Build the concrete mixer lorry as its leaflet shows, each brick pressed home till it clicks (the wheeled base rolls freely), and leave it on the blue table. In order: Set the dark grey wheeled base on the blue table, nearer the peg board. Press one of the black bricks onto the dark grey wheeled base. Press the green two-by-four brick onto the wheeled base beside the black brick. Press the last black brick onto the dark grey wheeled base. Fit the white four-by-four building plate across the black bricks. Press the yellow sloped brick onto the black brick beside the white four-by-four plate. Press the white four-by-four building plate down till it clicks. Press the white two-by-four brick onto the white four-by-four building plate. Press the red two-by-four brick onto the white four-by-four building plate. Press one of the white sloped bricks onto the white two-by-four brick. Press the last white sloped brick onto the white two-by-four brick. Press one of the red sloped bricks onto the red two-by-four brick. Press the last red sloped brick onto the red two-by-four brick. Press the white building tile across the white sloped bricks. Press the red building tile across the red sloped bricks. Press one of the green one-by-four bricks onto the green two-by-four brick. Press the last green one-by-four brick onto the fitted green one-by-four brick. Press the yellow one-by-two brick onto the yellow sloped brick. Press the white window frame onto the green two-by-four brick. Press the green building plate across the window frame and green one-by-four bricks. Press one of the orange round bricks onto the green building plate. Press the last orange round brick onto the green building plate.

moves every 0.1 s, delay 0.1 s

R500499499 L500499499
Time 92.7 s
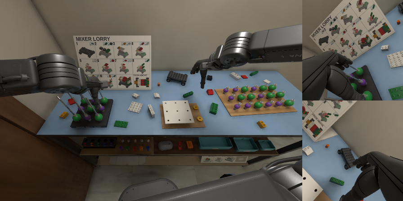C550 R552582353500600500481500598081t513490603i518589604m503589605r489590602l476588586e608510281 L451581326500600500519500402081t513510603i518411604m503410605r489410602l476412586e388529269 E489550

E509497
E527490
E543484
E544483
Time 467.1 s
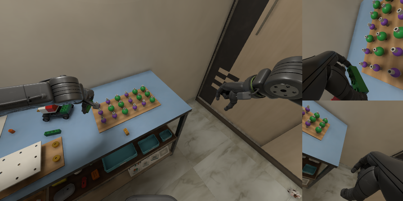C546 R569579327501600500483500598026t513513605i513566605m505537562r492533556l482533550e629551255 L431595337466594501497500400040t513496605i513426605m505463552r492465547l482465543e382543273 E500546

B466528500
B474521500
B483513500
B492506500
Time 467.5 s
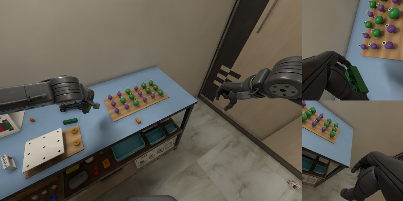C545 R569579327501600500483500598026t513513605i513566605m505537562r492533556l482533550e629551256 L431595338466594501497500400040t513496605i513426605m505463552r492465547l482465543e382543274 E500546

hold
hold
hold
hold
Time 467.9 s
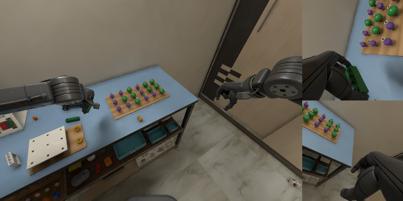C546 R569579327501600500483501598026t513513605i513566605m505537562r492533556l482533550e628551255 L431595338466594501497500400040t513496605i513426605m505463552r492465547l482465543e382543273 E500546

hold
hold
hold
L486506515500498500500e501497501
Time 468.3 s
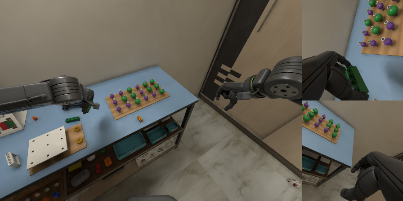C546 R569579327501600500483500598026t513513605i513566605m505537562r492533556l482533550e629551255 L431595337466594501497500400040t513496605i513426605m505463552r492465547l482465543e382543273 E500546

L471512531500495500500e502497503
L458517544500493500500e503501506
L452519550500492500500e506503511
L451520552501492500500
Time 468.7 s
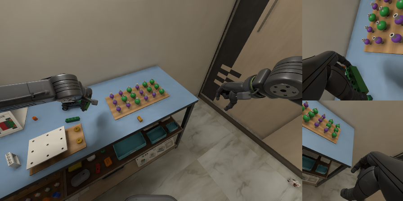C546 R569579327500600500483500598026t513513605i513566605m505537562r492533556l482533550e628551255 L425598344466594499501499400040t513496605i513426605m505463552r492465547l482465543e382542273 E500546

L450521551501492500500
L451520550501493501500
L454519548501493501500
L460516541501494501500
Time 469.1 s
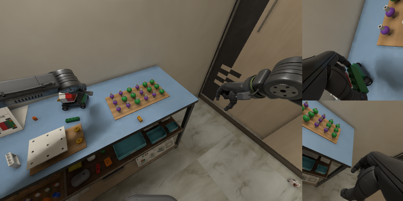C546 R569579327501600500483500598026t513513605i513566605m505537562r492533556l482533550e629551255 L410605360467594496509499400040t513496605i513426605m505463552r492465547l482465543e385544278 E500546

L468513533502495500500
L479508521
hold
hold
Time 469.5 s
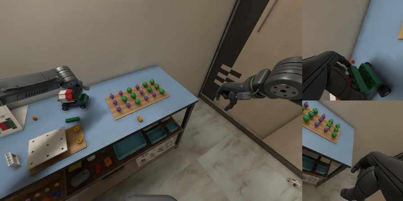C546 R569579326501600500483500598026t513513605i513566605m505537562r492533556l482533550e629551254 L399609372467594494515499401040t513497605i513426605m505463552r492465547l482465543e389547283 E500546

hold
hold
hold
L499503500500500501500
L498506501499499502500
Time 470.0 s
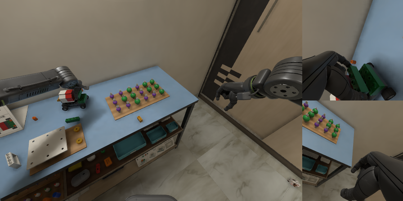C546 R569579327501600500483500598026t513513605i513566605m505537562r492533556l482533550e629551254 L398610373467594495516500401040t513497605i513426605m505463552r492465547l482465543e389547284 E500546

L498508500
L498508500
L499507499
L499506499
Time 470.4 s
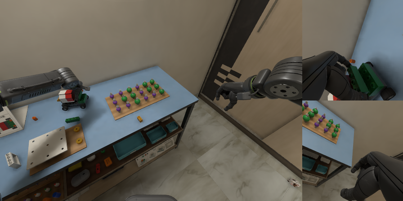C546 R569579327501600500483501598026t513513605i513566605m505537562r492533556l482533550e629551254 L397612373465594494516499401040t513497605i513426605m505463552r492465547l482465543e390548285 E500546

L500506499
L500505499
L500504499
hold
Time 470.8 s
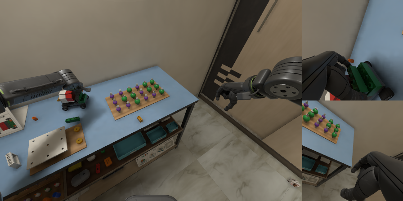C546 R569579327500600500483500598026t513513605i513566605m505537562r492533556l482533550e628551255 L397613374465594494516500401040t513497605i513426605m505463552r492465547l482465543e390549286 E500546

hold
L499504499t503474498i501524498r500499500
L500504499t504467495i502531495
L500505499t504466494i503532494
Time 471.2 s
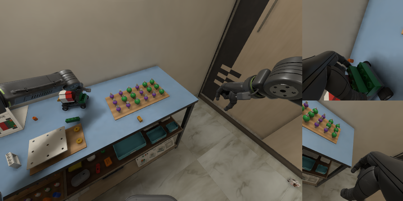C546 R569579327500600500483500598026t513513605i513566605m505537562r492533556l482533550e628551255 L397614374465594494516500401040t512497605i513426605m505463552r492465547l482465543e390549286 E500546

L499506499t505465494i504533494
L499508499
L499510499
Lt504466494
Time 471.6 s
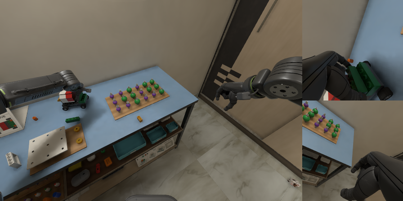C546 R568579327500600500483500598026t513513605i513566605m505537562r492533556l482533550e628551255 L397614374465594494516500401039t512496605i512426605m505463552r492464547l482465542e390550286 E500546

hold
hold
hold
L498503499t504472496i502527496
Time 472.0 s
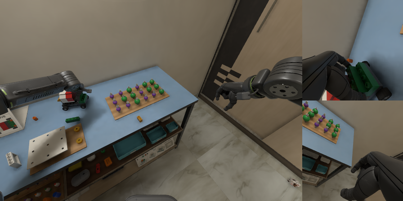C546 R568579327500600500483500598026t513513605i513566605m505537562r492533556l482533550e628551255 L397615374465594494517500401039t511496604i512426605m505463552r492464547l482465542e390550287 E500546

L498500499t502489500i501510500
L498499499t500501500i501500500
Lt500501500i501499500
Lt500501500i500498500
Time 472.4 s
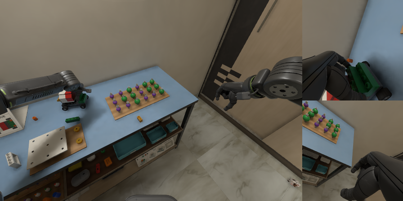C546 R568579327500600500483500598026t513513605i513566605m505537562r492533556l482533550e628551255 L397615374465594494516499401040t511497604i511426605m505463552r492464547l482465542e390550286 E500546

L500496499t500501500i500498500
L500488499t500504500i500495500m500500501r500500501l500500501
L500479498500501500500t501508500i501492500m500501505l500501503
L500471494500505499500t501506500m500502506r500502505l501502503
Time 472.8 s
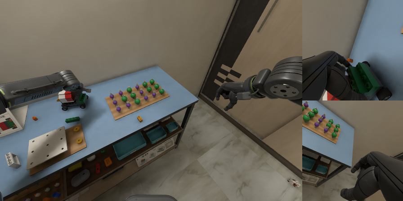C546 R569579327501600500483500598026t513513605i513566605m505537562r492533556l482533550e629551254 L397614373465594494516499401045t511500604i512423605m505463552r492464547l482465543e390549285 E500546

L500468489500510498500m500501506r500501503l500501504
L500473483500515496500m500500505
L499481479501520495500m500499504r500500502l500500502
L498489476500523494500
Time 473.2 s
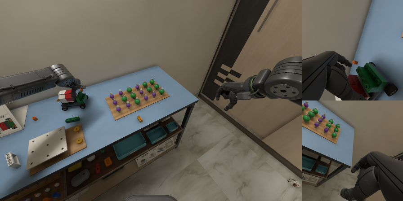C546 R569579326500600500483501598026t513513605i513566605m505537562r492533556l482533550e628551254 L397605371466594496508499400054t512506604i513416605m505464559r492465551l482467547e386547281 E500546

L498494474499524494500l500500501e481501467
L498496474499524494500r500500502l500500501e483500467
L499497474499524494500l500500501
L499498474498525493500r500500502l500500501
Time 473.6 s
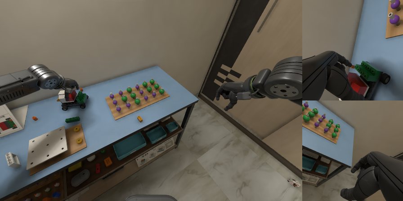C546 R569579327500600500483501598026t513513605i513566605m505537562r492533556l482533550e629551255 L397602364472596504484499401054t512506604i513416605m505463562r492466553l482467548e380547270 E500546

L499499474498525493500
L498500474498525494500l501500501
L498501474497524494500
L499502474497524494500
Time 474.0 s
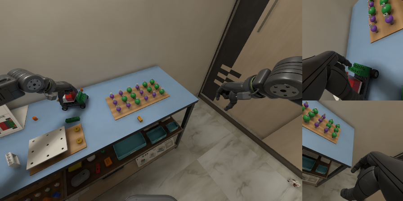C546 R569579327500600500483500598026t513513605i513566605m505537562r492533556l482533550e629551255 L397602358479597508461499408054t512506604i513416605m505463562r492466555l481467549e376548261 E500546

L499504475496525494500
L499506476496525494500
L499508477496525495500
L499511478496525495500
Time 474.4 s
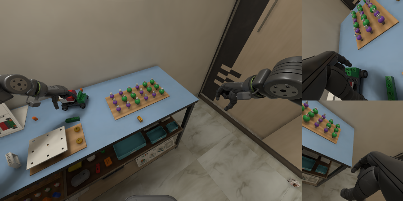C546 R569579327501600500483500598026t513513605i513566605m505537562r492533556l482533550e629551255 L397603349488599509436499423054t512506604i513416605m505463562r492466555l482467550e374550256 E500546

L499514481496525496500
L499517484495525496500
L500520488495524496500
L500521492495524496500
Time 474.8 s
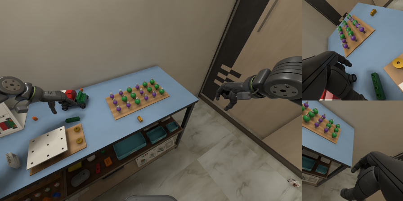C546 R569579327501600500483500598026t513513605i513566605m505537562r492533556l482533550e629551255 L396607344494600507420499440054t512506604i513416605m505463562r492466555l482467550e374551256 E500546

L501521495495523497500
L500518497495520498500
L500515499496516499500
L500509499e506500517
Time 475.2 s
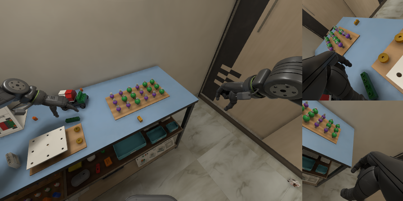C546 R569579327501600500483500598026t513513605i513566605m505537562r492533556l482533550e629551255 L396614341499600503407500462054t512506604i513416605m505463562r492466555l482467550e377553263 E500546

hold
hold
hold
L500500499
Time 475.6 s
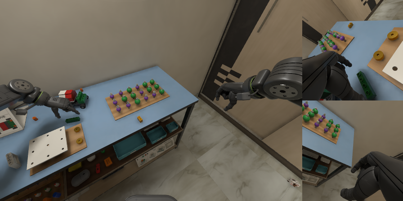C546 R569580327501600500483500598026t513513605i513566605m505537562r492533556l482533550e629551255 L396617341500600500404500473054t512506604i513416605m505463562r492466555l482467550e378553266 E500546

hold
Re499505502 L500501499e500505501
L500508499500501500500
L500516499
L500522499
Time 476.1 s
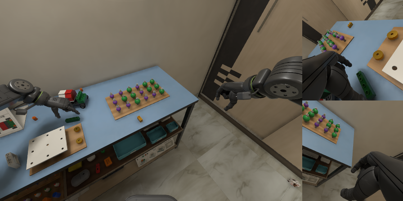C546 R569579327501600500483500598026t513513605i513566605m505537562r492533556l482533550e629550255 L396617341500600500404500473054t512506604i513416605m505463562r492466555l482467550e378553266 E500546

L500524499
L500521499
L501515499
L500509499
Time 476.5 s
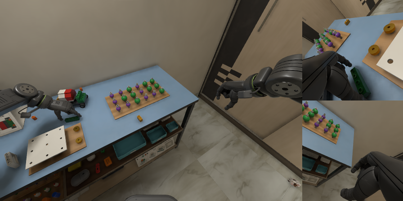C546 R569578327501600500483500598026t513513605i513566605m505537562r492533556l482533550e629550255 L396623341500600500403500474054t512506604i513416605m505463562r492466555l482467550e379555268 E500546

L500504499
hold
hold
hold
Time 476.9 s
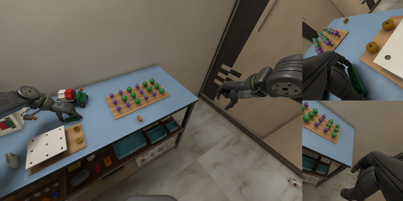C546 R569578327501600500483500598026t513513605i513566605m505537562r492533556l482533550e629550255 L396626341500600500403500474054t512506604i513416605m505463562r492466555l482467550e379556269 E500546

Lt501494500i500506500
hold
Lt500494500i500506500
Lt500495500i500506500
Lt500494500i500506500
Lt500494500i500506500
hold
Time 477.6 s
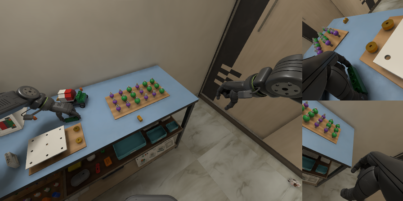C546 R569578327501600500483500598026t513513605i513566605m505537562r492533556l482533550e629550255 L396626341500600500403500474043t513499604i513424605m505463562r492466555l482467550e379556269 E500546

Lt500488500i500512500m500500498r500500499l500500499
Lt501480499i501519499m500500497r500500497l500500498
Lt501479499i502521499
Lt501478498i502522498m500500497l500500498
Lm500500497r500500498l501500498
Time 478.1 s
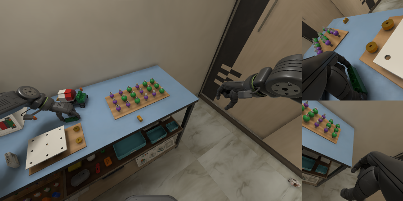C546 R569578327501600500483500598026t513513605i513566605m505537562r492533556l482533550e629550255 L396626341500600500403500474040t513497604i513426605m505463559r492466553l482467548e379556269 E500546

Lt501478498r500500498
Lm500500497r500500498l500500498
hold
Lm500500498r500500498l500500498
Lm500500498r500500498
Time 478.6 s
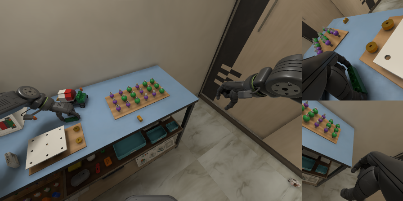C546 R569578327501600500483500598026t513513605i513566605m505537562r492533556l482533550e629550255 L396626341500600500403500474039t512496604i513426605m505463555r492466550l482467545e379556269 E500546

L501498499
L501495499
L500485499500498500500m500499499r500499499l500499499
L500469499500494500500
L500457499500488500500
